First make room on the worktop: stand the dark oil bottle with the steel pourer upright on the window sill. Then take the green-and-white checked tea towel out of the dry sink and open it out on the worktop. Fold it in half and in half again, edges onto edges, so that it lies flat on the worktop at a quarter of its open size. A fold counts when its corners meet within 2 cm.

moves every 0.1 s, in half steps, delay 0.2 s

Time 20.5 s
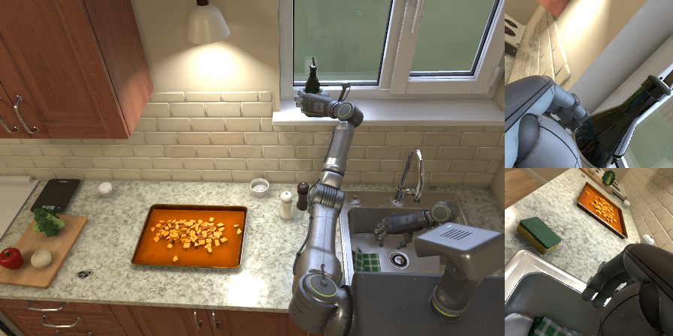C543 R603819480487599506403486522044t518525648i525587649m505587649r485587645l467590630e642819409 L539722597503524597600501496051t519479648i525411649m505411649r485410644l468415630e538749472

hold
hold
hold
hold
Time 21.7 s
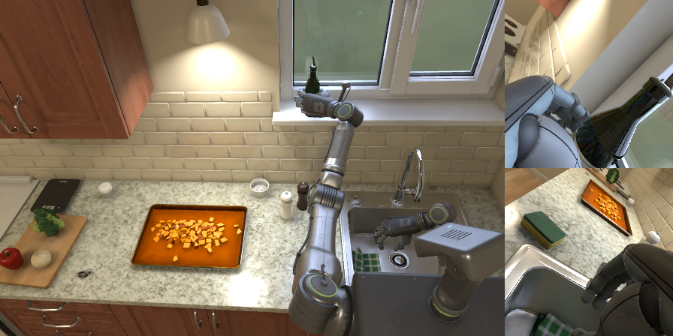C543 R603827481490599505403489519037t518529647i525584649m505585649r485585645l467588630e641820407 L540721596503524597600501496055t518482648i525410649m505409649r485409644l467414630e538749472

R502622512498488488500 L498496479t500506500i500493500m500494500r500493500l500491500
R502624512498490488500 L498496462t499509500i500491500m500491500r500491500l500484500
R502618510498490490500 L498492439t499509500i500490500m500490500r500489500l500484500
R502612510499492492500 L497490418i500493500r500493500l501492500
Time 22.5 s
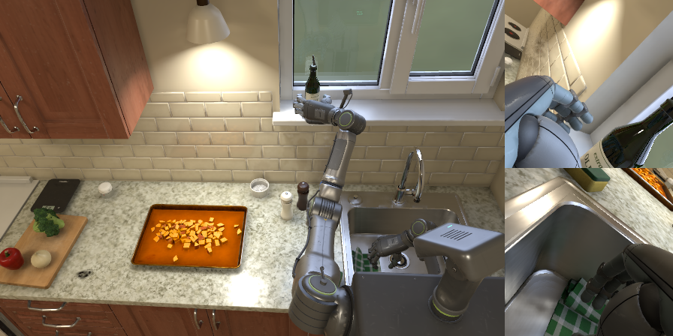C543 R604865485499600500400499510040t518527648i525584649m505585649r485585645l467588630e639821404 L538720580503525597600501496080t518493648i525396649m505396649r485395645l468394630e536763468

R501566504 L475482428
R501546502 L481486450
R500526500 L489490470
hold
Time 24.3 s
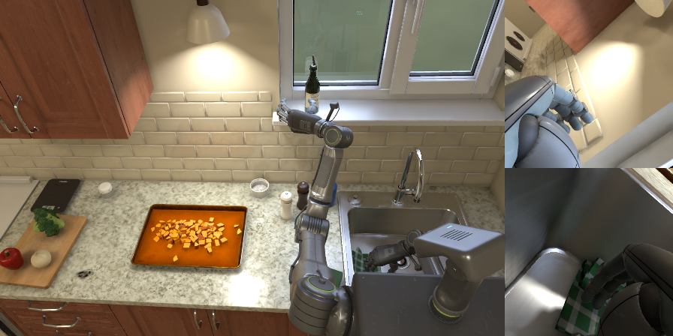C543 R604879486499600501400499510040t518527648i525584649m505585649r485585645l467588630e639821405 L519711565496503600600502504080t518493648i525396649m505396649r485395645l468394630e524776463

L417460472545496511500
L419462467548498514500
L425458460549502518500
L434460455551506521500
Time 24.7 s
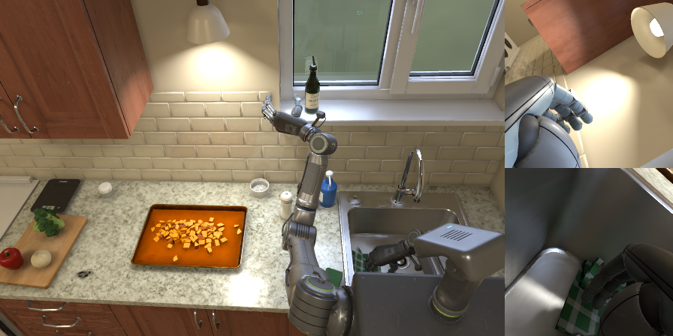C543 R604879486499600501400499510040t518527648i525584649m505585649r485585645l467588630e639821405 L505704562494479598600506507080t518493648i525396649m505396649r485395645l468394630e513781460

R502498499 L444462449548512525500
L455468444545516528500
L467474442542522531500
L480484441537528535500
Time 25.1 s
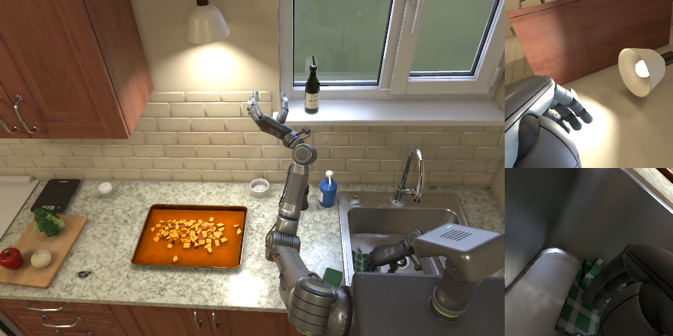C543 R604879487499600501400499510040t518527648i525584649m505585649r485585645l467588630e639821405 L495697554503453588598517505080t518493648i525396649m505395649r485395645l468394630e498787454

L493496443529532538500
L505510445519536540500
L514524447511540541500
L520540452503544542500
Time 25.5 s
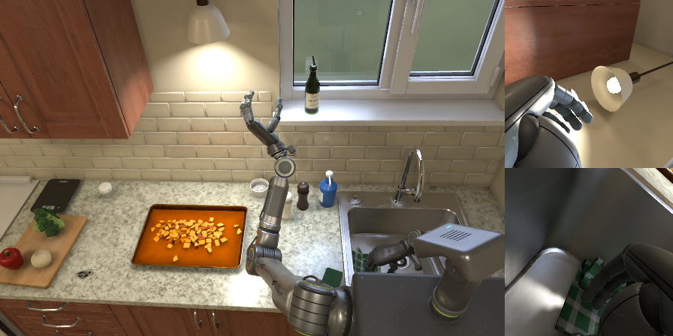C543 R604879487499600501400499510040t518527648i525584649m505585649r485585645l467588630e640821405 L493695545528441576593536494080t518493648i525396649m505395649r485395645l468394630e481792445

L524556457494546541500
L526572460485546540500
L526586460476544539500
L524598461469544537500
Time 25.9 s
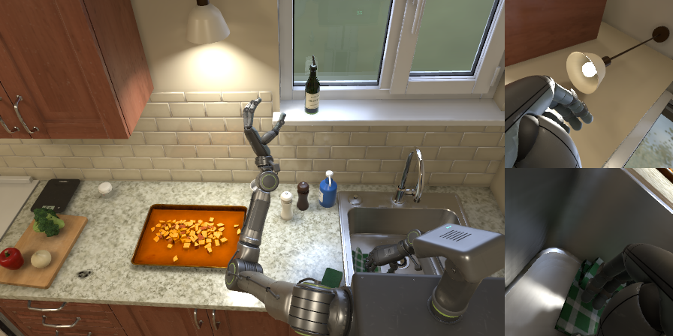C543 R604879487499600501400499510040t518527648i525584649m505585649r485585645l467588630e640821405 L498704537558451565578556472080t518493648i525396649m505395649r485395645l468394630e465795432

L521608460462542536500
L516614458458538535500
L513618455453536533500
L507620452449532530500
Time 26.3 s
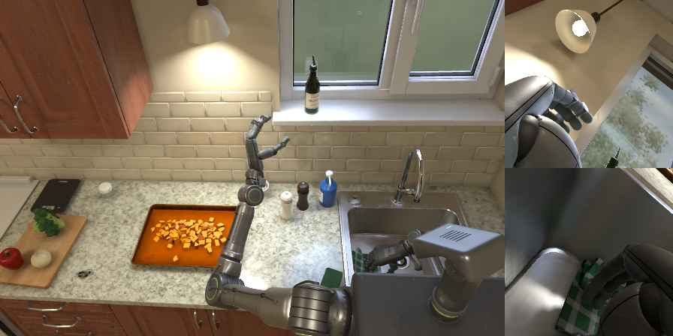C543 R604879487499600501400499510040t518527648i525584649m505585649r485585645l467588630e640821405 L502723531580477555556561444080t518493648i525396649m505395649r485395645l468394630e450794418

L503620447449528528500
L498620445448524526500
L491616443447520524500
L489610442448518522500
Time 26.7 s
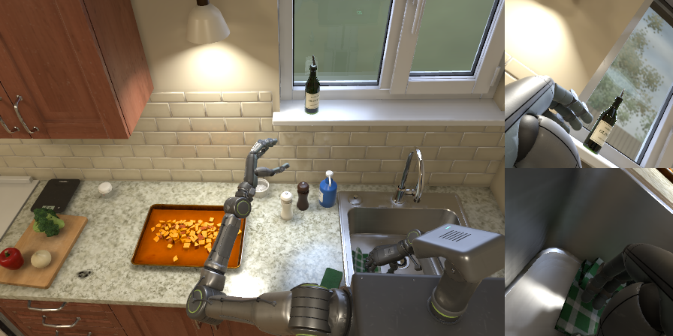C543 R604879487499600501400499510040t518527648i525584649m505585649r485585645l467588630e640821405 L503745523590505543535549420080t518493648i525396649m505395649r485395645l468394630e438790406

L485602444450516521500
L483594444454512520500
L482584447458510518500
L483574449461508517500
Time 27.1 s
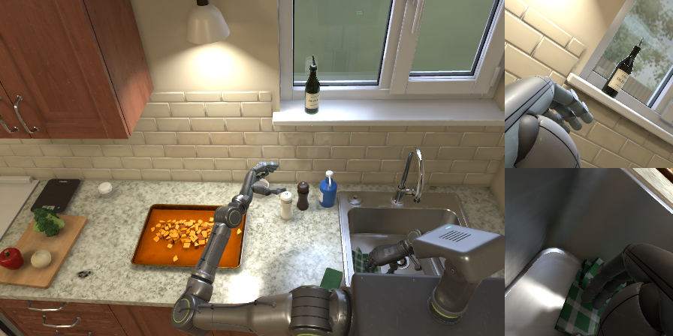C543 R604879486499600501400499510040t518527648i525584649m505585649r485585645l467588630e640821405 L500764514592526530523527407080t518493648i525396649m505395649r485395645l468394630e430784396

L482564453464506514500
L484554457470504511500
L486544463476502509500
L489534470482502509500
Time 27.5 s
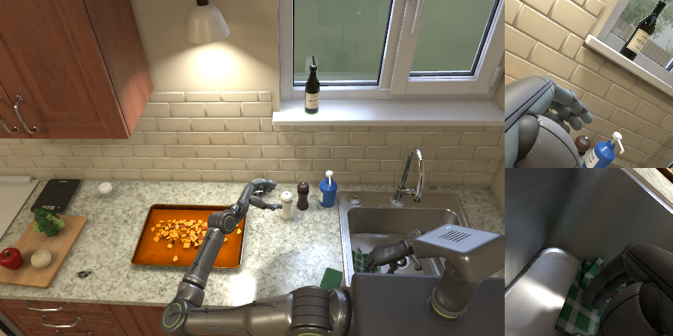C543 R604879487499600501400499510040t518527648i525584649m505585649r485585645l467588630e640821405 L497776506590538520518509402080t518493648i525396649m505395649r485395645l468394630e426780390

L493524477488502507500
L497512486491502505500
hold
hold
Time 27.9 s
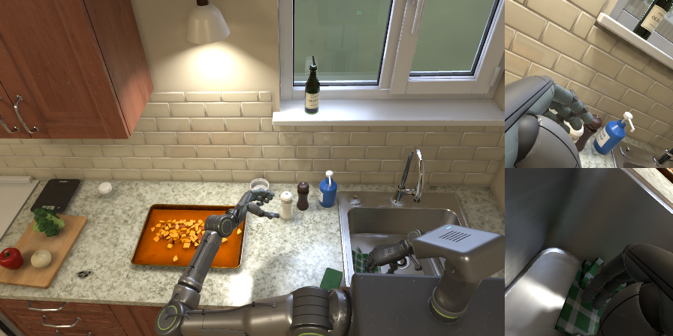C543 R604879486499600501400499510040t518527648i525584649m505585649r485585645l467588630e640821405 L495782501589543516517501401080t518493648i525396649m505395649r485395645l468394630e424777388

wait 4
L504498499
hold
hold
hold
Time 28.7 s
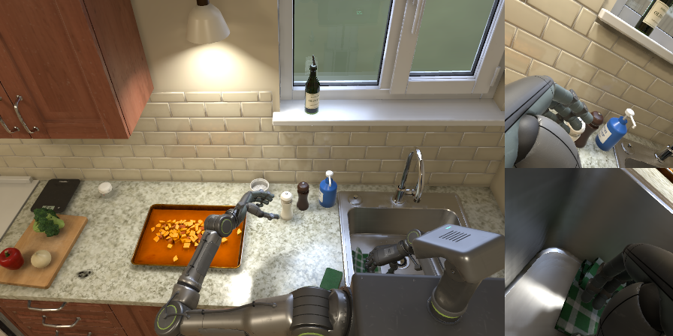C543 R604879487499600501400499510040t518527648i525584649m505585649r485585645l467588630e640821405 L495782501588544515517500401080t518493648i525396649m505395649r485395645l468394630e424777388

R501500497 L503496497
R501504497
R501508497
R501510497
R502510499
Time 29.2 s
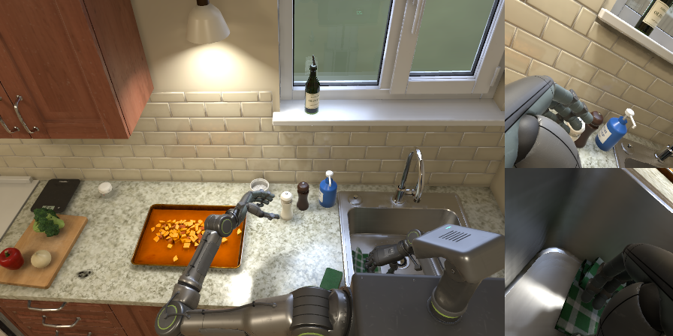C543 R604880486499600501400499510040t518527648i525584649m505585649r485585645l467588630e640821405 L495782501588544515517500401080t518493648i525396649m505395649r485395645l468394630e424777388

R502510499
R502510499
R501510497
R501510497
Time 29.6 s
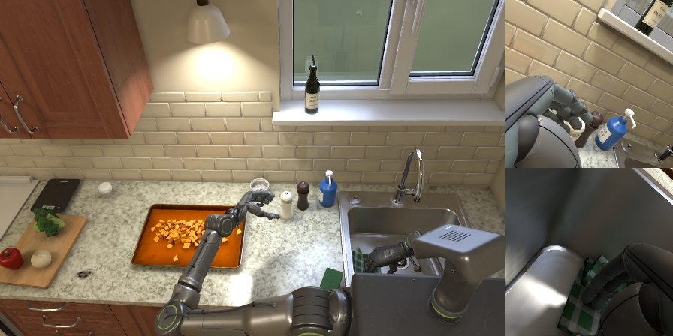C543 R604882487499600501400499510040t518527648i525584649m505585649r485585645l467588630e640821406 L495782501588544515517500401080t518493648i525396649m505395649r485395645l468394630e424777388

R501510497
R501512497
R501512497
R501510497
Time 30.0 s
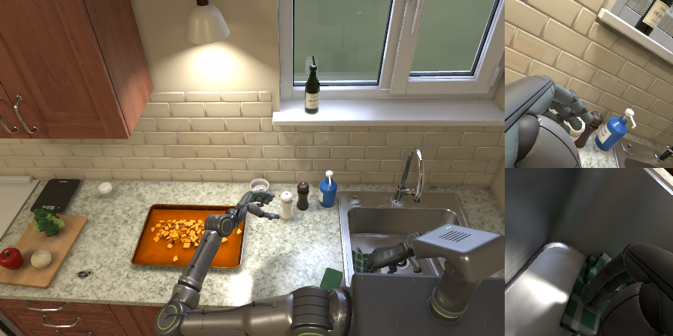C543 R604884487499600501400499510040t518527648i525584649m505585649r485585645l467588630e640821406 L495782501588544515517500401080t518493648i525396649m505395649r485395645l468394630e424777388

hold
hold
R501498497
Ri500501500
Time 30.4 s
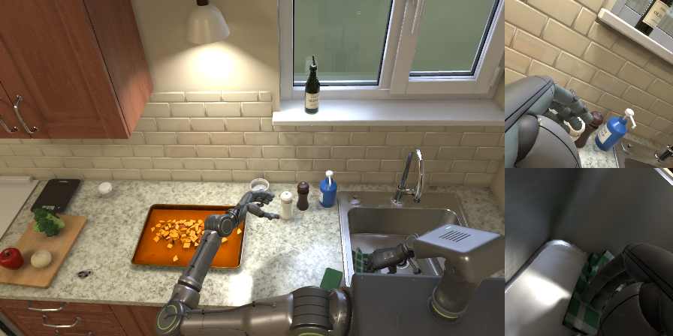C543 R604885486499600501400499510040t518527648i525584649m505585649r485585645l467588630e640820406 L495782501588544515517500401080t518493648i525396649m505395649r485395645l468394630e424777388

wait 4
Rt500502500i500499500m500499500r500498500l500498500
Rt500505500i500496500m500495500r500495500l500495500
Rr500495500l500495500
Rt500504500i500496500m500495500r500495500l500495500
R504498499t500504500i500496500m500495500r500495500l500495500
Rt500504500i500496500m500495500r500495500l500495500
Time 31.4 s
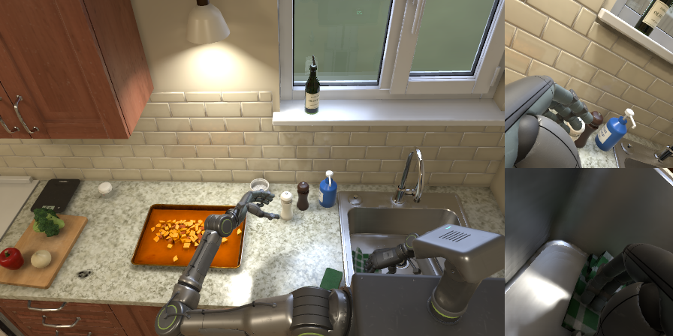C543 R604885486499600501400499510032t518531648i525581649m505580649r485580645l467583630e640821406 L495782501588544515517500401080t518493648i525396649m505395649r485395645l468394630e424777388

Rt500504500i500496500m500495500r500495500l500495500
Rt500504500i500496500m500495500r500495500l500495500
Rt500504500i500496500m500495500r500495500l500495500
Rt500504500i500496500m500495500r500495500l500495500
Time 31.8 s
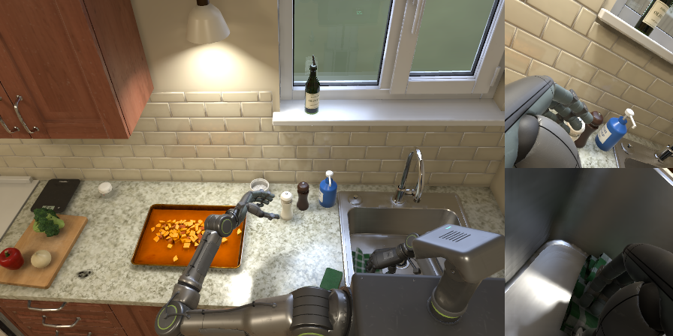C543 R604885486499600501400499510022t518536648i525576649m505574649r485574645l467577630e640821406 L495782501588544515517500401080t518493648i525396649m505395649r485395645l468394630e424777388

Rt500504500i500496500m500495500r500495500l501495500
Rt500504500i500495500m500495500r500495500l501495500
Rt500505500i500495500m500495500r500495500l500495500
Rt500505500i500495500m500495500r500495500l500495500
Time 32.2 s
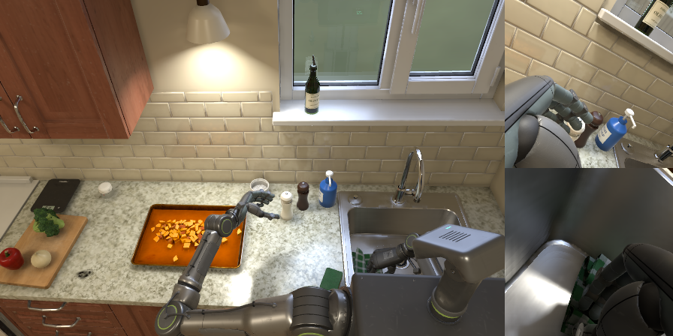C543 R604885487499600501400499510011t518540648i525571649m505568649r485568645l467570630e640821406 L495782501588544515517500401080t518493648i525396649m505395649r485395645l468394630e424777388

Rt500505500i500495500m500494500r500495500l500495500
Rt500505500i500495500m500494500r500495500l500495500
Rt500505500i500495500m500494500r500495500l500495500
Rt500507499i500494499m500495499
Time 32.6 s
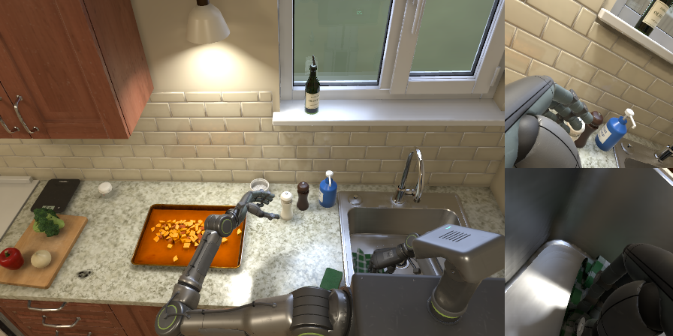C543 R604885487499600501400499510001t518545648i525565649m505562650r485561645l467564630e640821406 L495782501588544515517500401080t518493648i525396649m505395649r485395645l468394630e424777388

R501500497t500505499i500493499
Rt500509497i500496498
Rt501513496i499494498m500495498
Rt501516495i499493497m500495497
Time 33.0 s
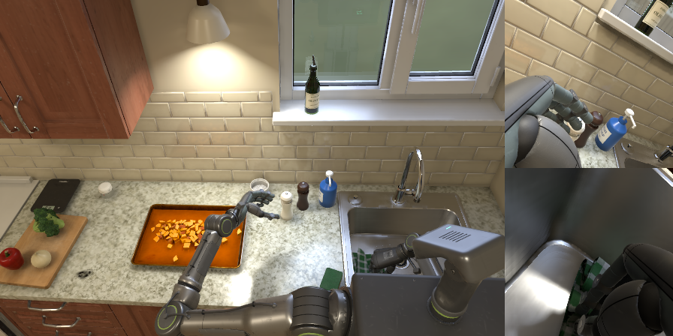C543 R604885487499600501400499510000t518545649i525562650m505560650r485557645l467560630e640821406 L495782501588544515517500401080t518493648i525396649m505395649r485395645l468394630e424777388

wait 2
Rm501495498
R501492497
R499476498
R497456499
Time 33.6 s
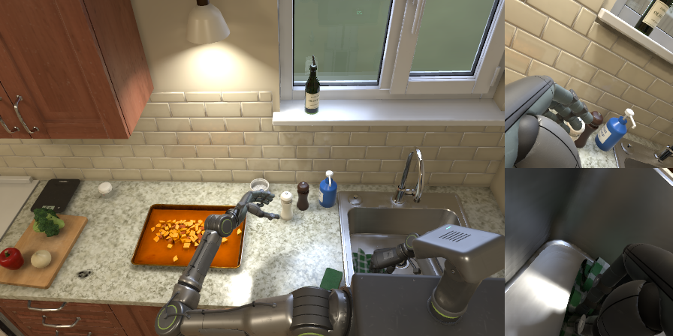C543 R604885486499600501400499510000t518546649i525563650m504559650r485557645l467560630e640821406 L495782501588544515517500401080t518493648i525396649m505395649r485395645l468394630e424777388

R494434500
R491420499
R491412499
R493416498
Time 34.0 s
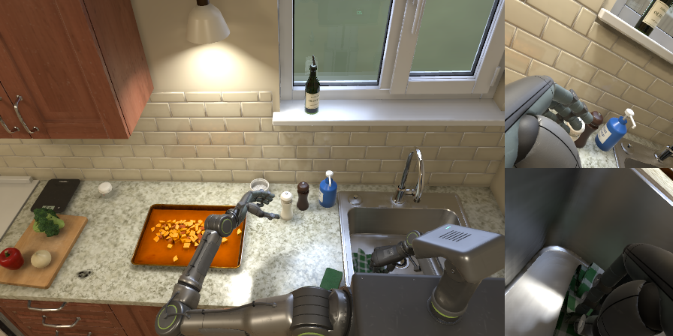C543 R604878487499600501400499510000t518546649i525563650m504559650r485557645l467560630e639821405 L495782501588544515517500401080t518493648i525396649m505395649r485395645l468394630e424777388

R495430498
R497450497
R499472498
hold
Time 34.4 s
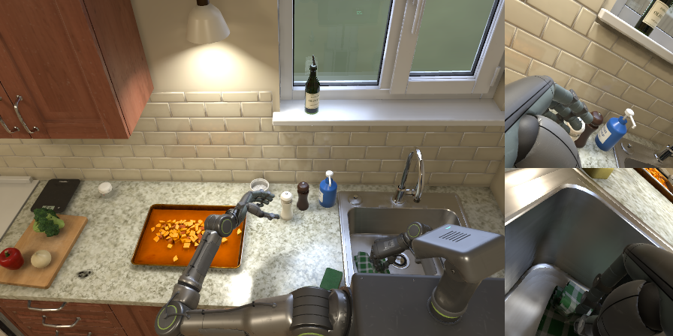C543 R602865487499600501400499510000t518546649i525563650m504559650r485557645l467560630e637820406 L495782501588544515517500401080t518493648i525396649m505395649r485395645l468394630e424777388

hold
R501498497
hold
hold
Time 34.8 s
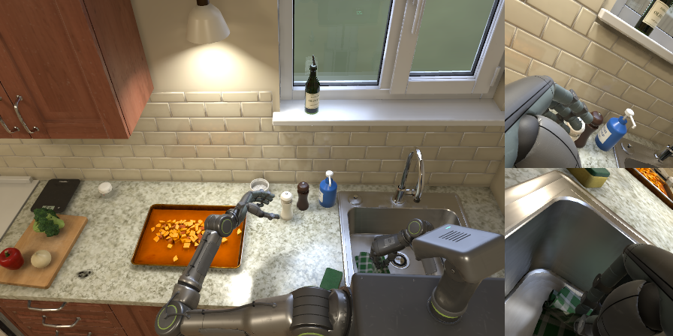C543 R602862487499600501400499510000t518546649i525563650m504559650r485557645l467560630e637820406 L495782501588544515517500401080t518493648i525396649m505395649r485395645l468394630e424777388

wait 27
R495502508
R489506521
R479512536
R477520545
R477528547
